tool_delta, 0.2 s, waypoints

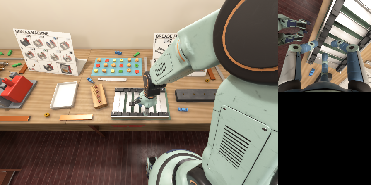R 32 597 279, -11 99 -1, 7 1 100, 40, tips 0 -29 146, 24 14 146, -24 14 146. Base. Head 0 57. Camera 696, 0 84 54, 100 0 0

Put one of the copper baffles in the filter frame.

R501500493500500500501t500500501i501500501m500500500 B500500500
